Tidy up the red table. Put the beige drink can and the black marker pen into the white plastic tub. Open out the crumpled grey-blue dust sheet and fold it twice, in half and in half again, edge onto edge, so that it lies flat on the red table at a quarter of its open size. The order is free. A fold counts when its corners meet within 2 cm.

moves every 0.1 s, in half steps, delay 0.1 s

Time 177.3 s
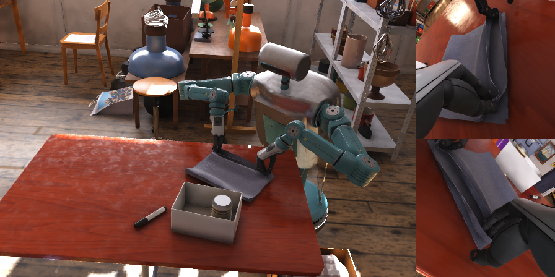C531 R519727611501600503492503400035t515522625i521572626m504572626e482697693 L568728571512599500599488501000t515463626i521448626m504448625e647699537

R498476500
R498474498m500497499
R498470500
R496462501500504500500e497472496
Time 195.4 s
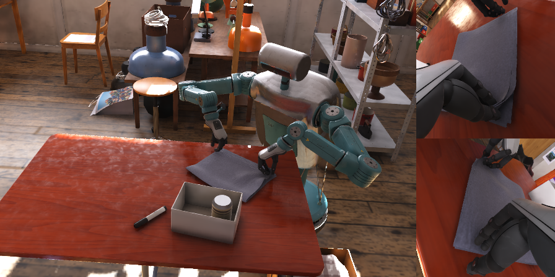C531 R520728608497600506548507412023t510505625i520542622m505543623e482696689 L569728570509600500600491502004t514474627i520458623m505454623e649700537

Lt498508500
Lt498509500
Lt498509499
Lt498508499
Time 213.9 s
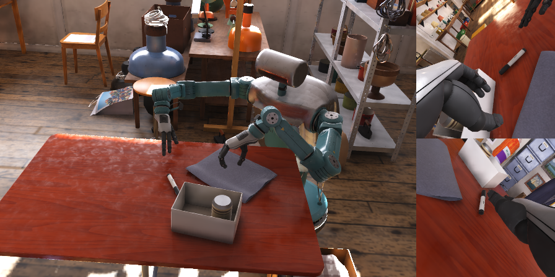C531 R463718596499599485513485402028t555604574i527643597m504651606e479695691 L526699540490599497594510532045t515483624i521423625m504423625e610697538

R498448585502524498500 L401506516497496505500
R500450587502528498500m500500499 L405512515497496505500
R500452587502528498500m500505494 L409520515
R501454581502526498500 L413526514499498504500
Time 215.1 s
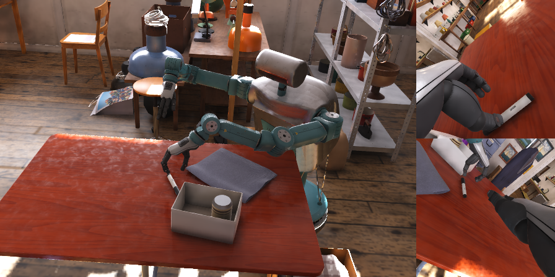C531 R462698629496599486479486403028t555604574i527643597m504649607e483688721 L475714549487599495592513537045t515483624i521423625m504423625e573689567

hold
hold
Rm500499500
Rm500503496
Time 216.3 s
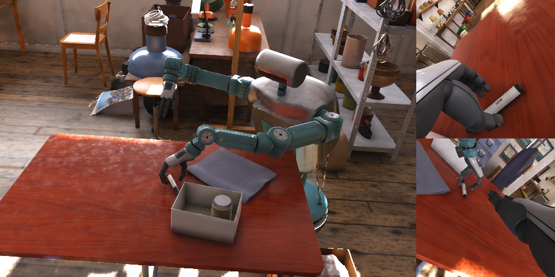C531 R462698629497599486479486403028t555604574i527643597m504650606e483688721 L475727548492600496592509538045t515483624i521423625m504423625e573692568

hold
hold
Lt500499500i500501500m500501500
Lt500493500i500506500m500506500
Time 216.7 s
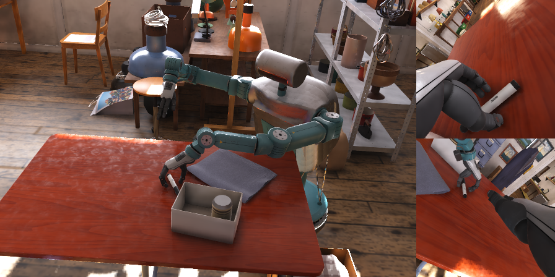C531 R462698629497599486479486403028t555604574i527643597m504650606e483688721 L475730548492600496592509538045t515483624i521423625m504423625e573692567

Lt500488500i500511500m500512500
Lt500488500i500511500m500512500
Lt500489500i500512500m500512500
Lt500492500i500505500m500505500
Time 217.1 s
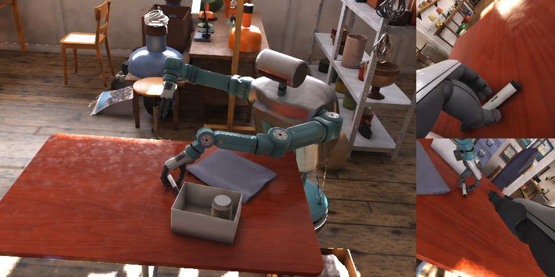C531 R462698629497599486479486403028t555604574i527643597m504650606e483688721 L475729548492600496592509538025t515473624i521433625m504434625e573692567

Lt500497500i500505500m500505500
Lt500501500i500501500m500501500
Lt500496498i500504499m500502499
Lt501490497i500506498m500503499
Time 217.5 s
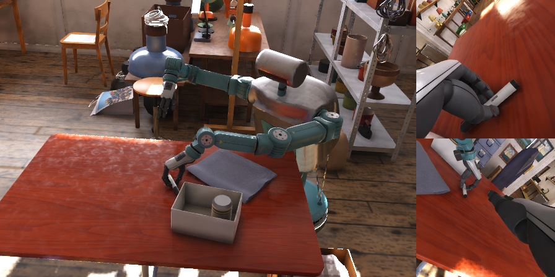C531 R462698629497599486479486403028t555604574i527643597m504650606e483688721 L475729548492600496592509538014t515468625i521439626m504440626e573692567

Lt501487496i500507497m500504498
hold
Li500507497m501505498
Li499507498
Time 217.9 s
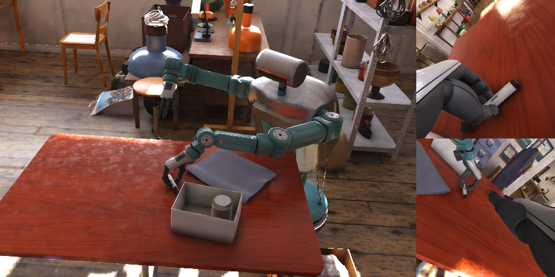C531 R462698629497599486479486403028t555604574i527643597m504650606e483688721 L475729549492600496592509538011t516466624i521441625m504441625e573692567

hold
hold
L500476502500498502500e504482497
L501450504499498504500e507462493
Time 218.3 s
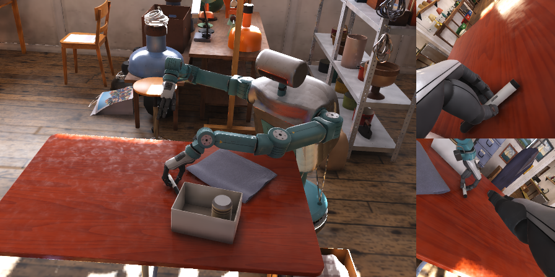C531 R462698629497599486479486403028t555604574i527643597m504650606e483688721 L475729549492600496592509538011t516467624i521441625m505441625e573692567

L503428504497496505500e509452494
L504424501499494504500e508454499
L508418489497494507500e511462494
L514414475497492509500
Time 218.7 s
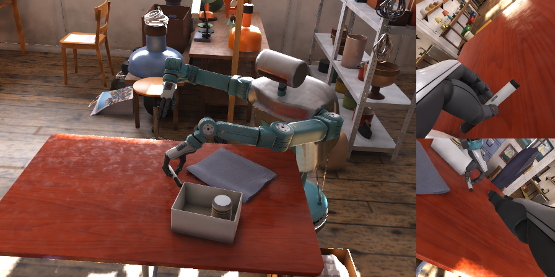C531 R462698629497599486479486403028t555604574i527643597m504650606e483688721 L475717549489599495591512540011t516467624i520441625m505441625e574683566

L522420458495492509500
L527430445495490509500
L535450429495490507500
L542468420497490507500
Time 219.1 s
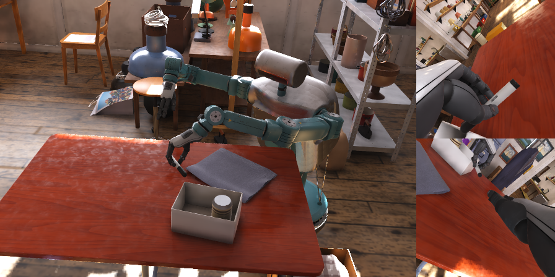C531 R462698629497599486479486403028t555604574i527643597m504650606e483688721 L479700541483598491587519545011t516467624i520441625m505441625e578677563

L543486414499490504500
L544496412498490502500
L544500412496490503500
L545502414496490503500
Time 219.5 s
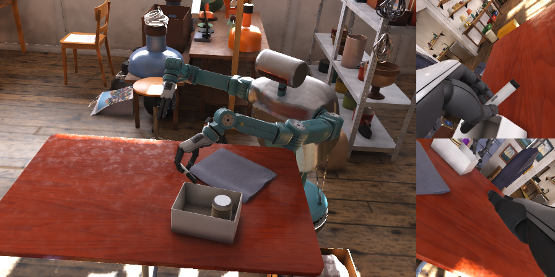C531 R462698629497599486479486403028t555604574i527643597m504650606e483688721 L487695523480597488583523551011t516467624i520441625m505441625e585676556

L541510418498492502500e525502478
L535516429500492502500
L526524445500494500500
L515528465
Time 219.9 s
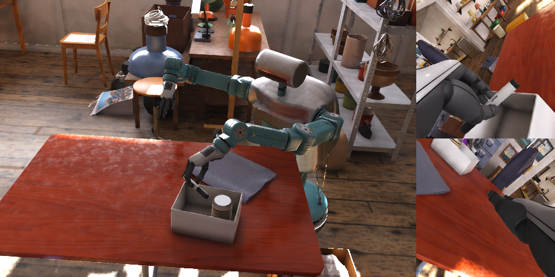C531 R462698629497599486479486403028t555604574i527643597m504650606e483688721 L496697506479597485579525556011t516467624i520441625m505441625e590677551

L505520483
hold
Rm500499500
Rm500503496
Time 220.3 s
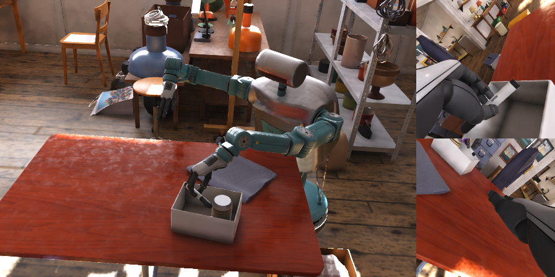C531 R462698629497599486479486403028t555604574i527643597m504650606e483688721 L498701501480597485578525557011t516467624i520441625m505441625e591679550

Rm500504495
L498510500502500498500
L498528500
L498546500503500495500
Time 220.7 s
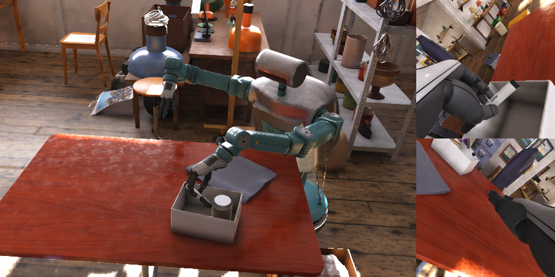C531 R462698629497599486479486403028t555604574i527643597m504650607e483688721 L498702501480597485579524557011t516467624i520441625m505441625e590680550

L500556500503500495500
L498556500503502495500
L500554500503502495500
L500550500503500495500
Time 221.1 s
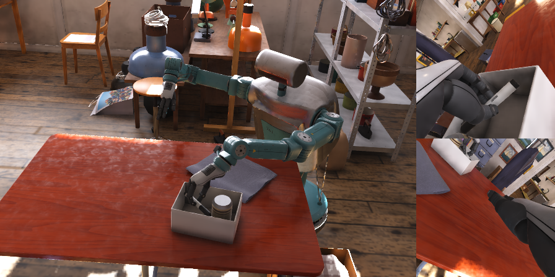C531 R462698629497599486479486403028t555604574i527643597m504650606e483688721 L498713501484598488580521557011t516467624i520441625m505441625e590685550

L500548500503500495500
L498544500503500495500
L498538500
L500530500
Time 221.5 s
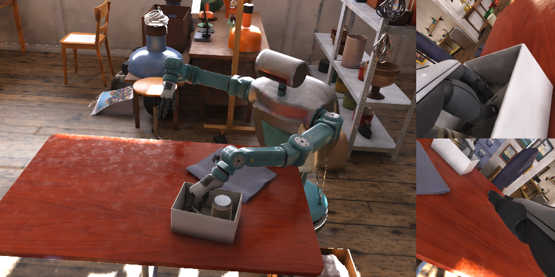C531 R462698629497599486479486403028t555604574i527643597m504650606e483688721 L498723501487599490580516557011t516467624i520441625m505441625e588689550

L502526498
L502516498
L500508500
hold
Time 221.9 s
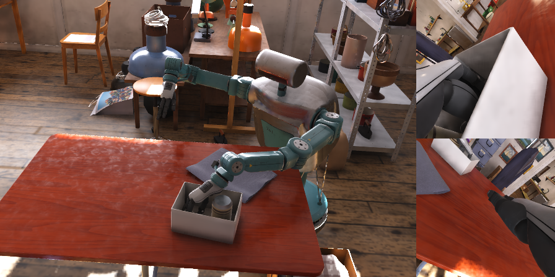C531 R462698629497599486479486403028t555604574i527643597m504650606e483688721 L498728501487599490580516557011t516467624i520441625m505441625e589692550

hold
hold
Lt500494498i500503499m500502499
Lt500501500i500501500m500501500
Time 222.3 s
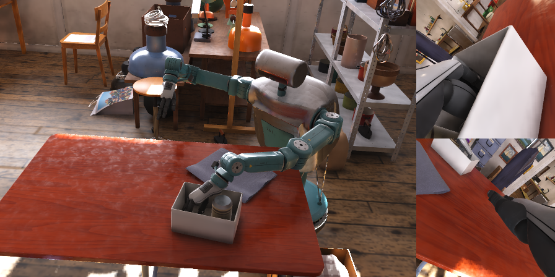C531 R462698629497599486479486403028t555604574i527643597m504650606e483688721 L498728501487599490580516557011t516467624i520441625m505441625e589692550

Li500499500m500499500
Lt500501500i500498500m500498500
L500500500t500501500i500497500m500497500
Lt500503500i500497500m500497500
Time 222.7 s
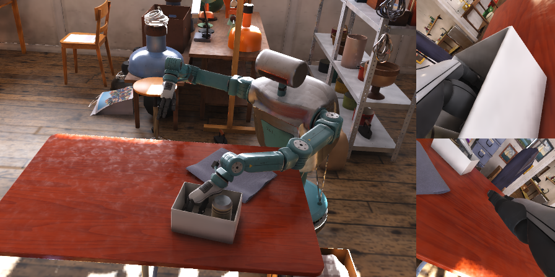C531 R462698629497599486479486403028t555604574i527643597m504650606e483688721 L498728501487599490580516557014t515469624i521439625m504440625e589692550

Lt500509500i500492500m500491500
Lt500509500i500491500m500490500
hold
hold
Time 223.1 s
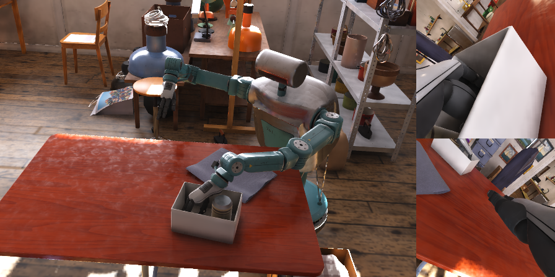C531 R462698629497599486479486403028t555604574i527643597m504650606e483688721 L498728501487599490580516557029t515476624i521432625m504431625e589692550

hold
hold
Li500499500
hold
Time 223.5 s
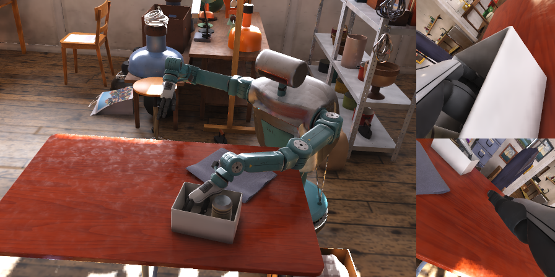C531 R462698629497599486479486403028t555604574i527643597m504650606e483688721 L498728501487599490580516557035t515478624i521428625m504428625e589692550

hold
hold
Rm500499500 L500482500
Rm500503496 L500464500498500502500
Rm500504495 L500446500497500505500
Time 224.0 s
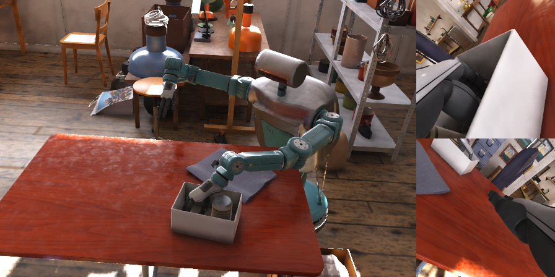C531 R462698629497599486479486403027t555604574i527643597m504648608e483688721 L497726501487599490580516557036t515478624i521428625m504428625e589692550

L502438500497500505500e510468496
L503432504497500505500e510464496
L503426508497500505500e510464498
L506424511497500505500
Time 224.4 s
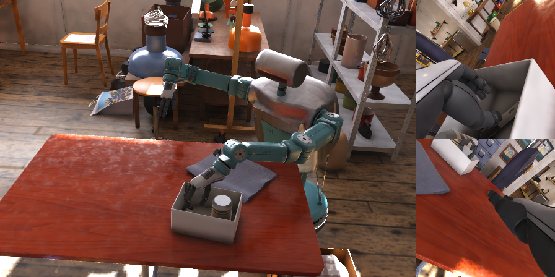C531 R462698629497599486479486403028t555604574i527643597m504650606e483688721 L498713501483598488580521557036t515478624i521428625m504428625e590685549

L506426513497500505500
L506436513
L504448512498500502500
L501470508
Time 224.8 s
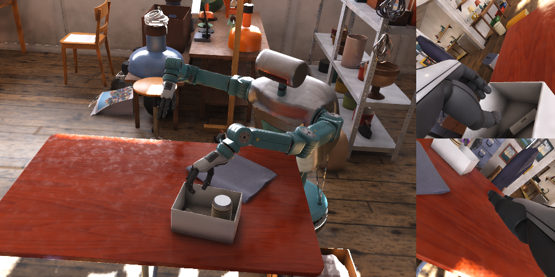C531 R462698629497599486479486403028t555604574i527643597m504650606e483688721 L499698504481597486579524556036t515478624i521428625m504428625e592679549

hold
L500500500
hold
hold
L518492513500502500500t500506500i500494500m500494500
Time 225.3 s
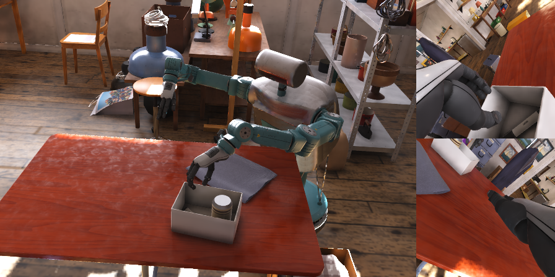C531 R462698629497599486479486403028t555604574i527643597m504650606e483688721 L499696505480597485579524556036t515478624i521428625m504428625e593677549

L539484528502506500500t500512500i500488500m500488500
L561476539502506498500t500516500i500484500m500484500
L573474549502508498500e585490462
L583476551503510495500t500507500
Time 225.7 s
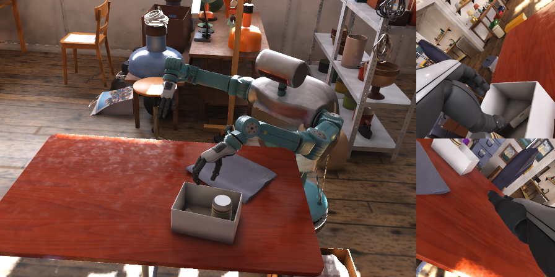C531 R462698629497599486479486403028t555604574i527643597m504650606e483688721 L506693509480597486581524554057t515489624i521416625m504417625e602677543

L591482548505512495500
L595488545505512495500
L598490543505514493500
L598490543505514493500
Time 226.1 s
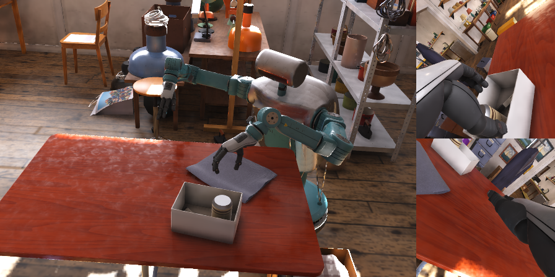C531 R462698629497599486479486403028t555604574i527643597m504650606e483688721 L525689520481598489585521548070t515496624i521410625m504411625e621677537

L598492541503514493500e586502494
L598492541503514493500e583502499
L594492539505514493500e578500504
L576494532505510495500e559506504
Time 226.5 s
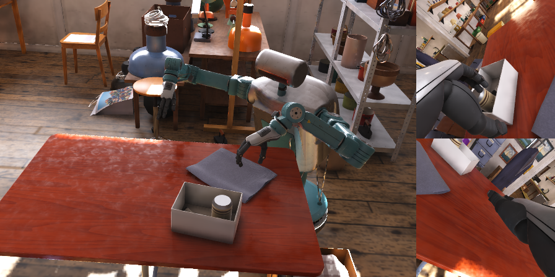C531 R462698629497599486479486403028t555604574i527643597m504650606e483688721 L545687528484598492590518540070t515496624i521410625m504411625e639678535

L554496524503508495500e543504505
L529498514
L509498505
hold
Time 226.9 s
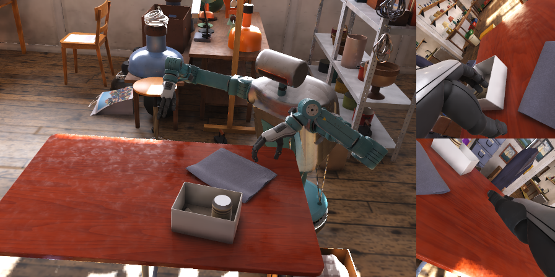C531 R463698629497599486479486403028t555604574i527643597m504650606e483688721 L558686534487599495593515535070t515496624i521410625m504411625e648679536

Rm500499500
Rm500503496
R507506491m500504495 L500500500
R522518476500498502500
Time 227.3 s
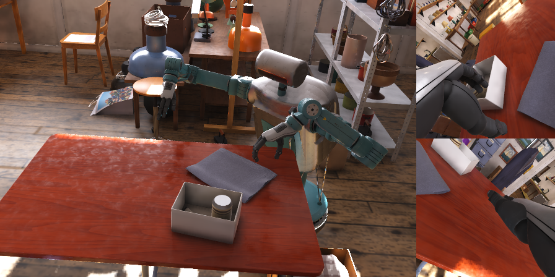C531 R462698629497599486479486403027t555604574i527643597m504648608e483688721 L558686534487599495593514535070t515496624i521410625m504411625e648679536

R538530459503496504500
R550540445501494504500
R557546438501494504500
R558548436501494504500
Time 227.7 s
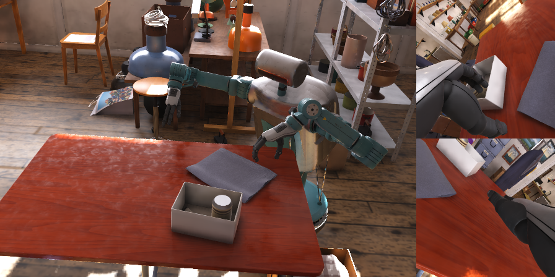C531 R469704622495599487481486403028t555604574i527643597m504650606e481689717 L558686534487599495593514535070t515496624i521410625m504411625e648679536

R558546436501494506500e490508453
R558548436501494506500e492506449
R557548438499494506500
R553548443499494504500
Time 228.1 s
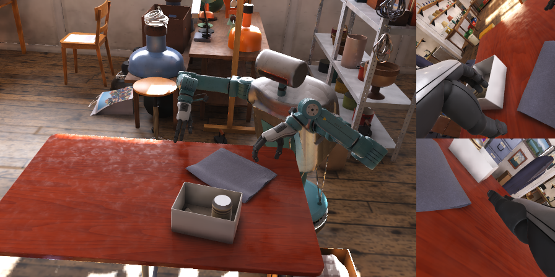C531 R481714608492599488486487402028t555604574i527643597m504650606e479691706 L558686534487599495593514535070t515496624i521410625m504411625e648679536

R547552452501496504500
R538556459501496504500
R528552471
R516544483
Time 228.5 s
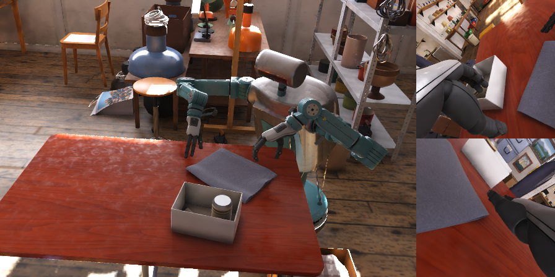C531 R491725597489599488490487401028t555604574i527643597m504650606e479696695 L558686534487599495593514535070t515496624i521410625m504411625e648679536

R507536491
R503532495
R501528496
R500526498
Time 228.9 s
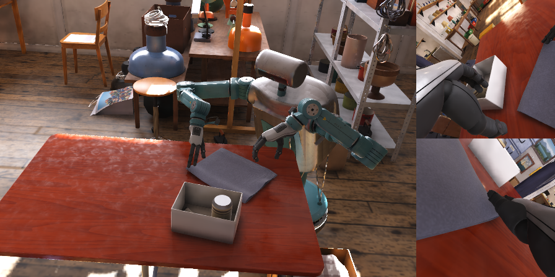C531 R494733594489599488490486401028t555604574i527643597m504650606e479700693 L558686534487599495593514535070t515496624i521410625m504411625e648679536

R500518498
hold
R500502500
hold
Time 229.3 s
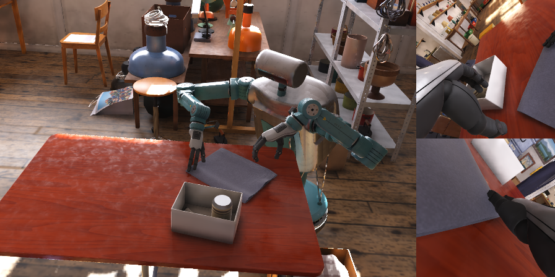C531 R494737594489599488490486401028t555604574i527643597m504650606e479702693 L558686534487599495593514535070t515496624i521410625m504411625e648679536

hold
hold
R500484500m500499500e500486500
R500468500m500503496e498476498
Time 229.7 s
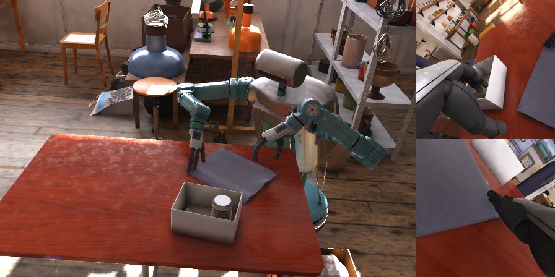C531 R494737594489599488490486401028t555604574i527643597m504650606e479702693 L558686534487599495593514535070t515496624i521410625m504411625e648679536

R495454505m500504495
R486450514
R471446533500502498500
R457446548499504496500
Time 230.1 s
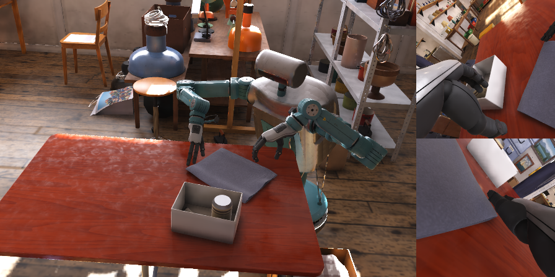C531 R492729595489599488490486401028t555604574i527643597m504650607e479697694 L558686533487599495593514535070t515496624i521410625m504411625e648679536

R448450555499506494500
R447450557499506494500
R449450559499504496500
R449450557501504496500
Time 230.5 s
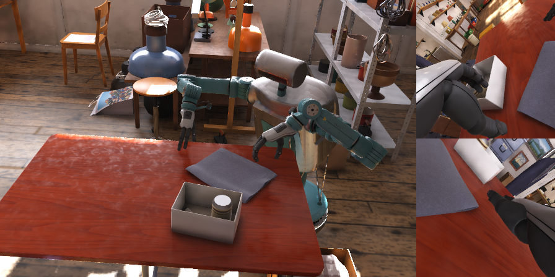C531 R483718606492599487486486402028t555604574i527643597m504650606e479693705 L558686534487599495593514535070t515496624i521410625m504411625e648679536

R447450557501506496500e509478543
R447450557499506496500
R449450559499506494500
R450454555499506494500
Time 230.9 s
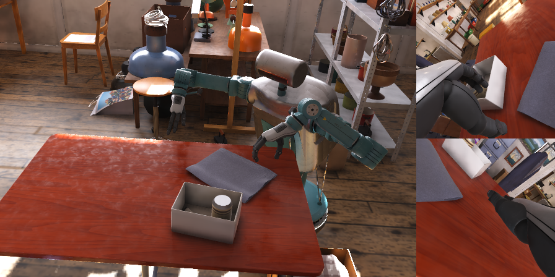C531 R472707619494599487482486403028t555604574i527643597m504650606e481690716 L558685534487599495593514535070t515496624i521410625m504411625e648679536

R459462545
R469472533500502498500
R484484517
hold
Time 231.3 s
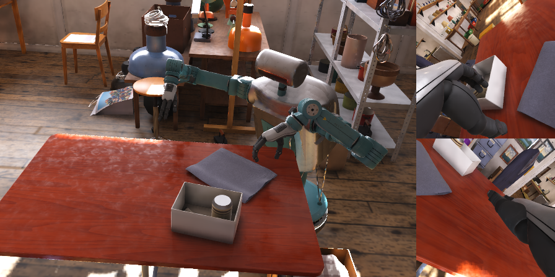C531 R463699629497599486479486403028t555604574i527643597m504650606e482688721 L558686534487599495593514535070t515496624i521410625m504411625e648679536

R500500500
hold
hold
R500500500
hold
